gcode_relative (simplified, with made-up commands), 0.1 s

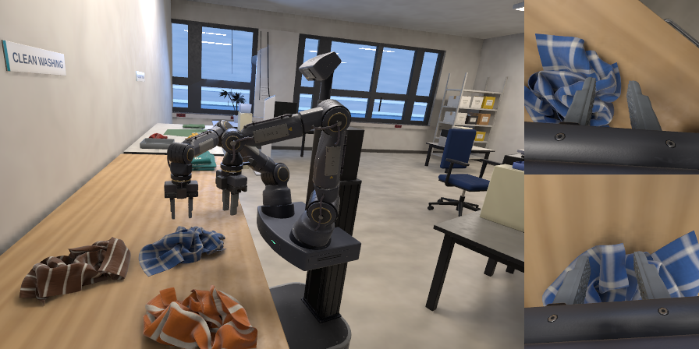R 542 34 874, -1 1 -100, -99 13 1, 46. L 413 177 943, 0 0 -100, -28 96 0, 33. Base. Camera 692 1012 1318, -40 -87 -28, -91 40 7

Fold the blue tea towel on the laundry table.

T1 G91 G1 X-0.1 Y0.8 Z-0.7 A-0.2 B0.1 C-0.2 S45.9
T2 G91 G1 X-0.5 Y0.2 Z-0.2
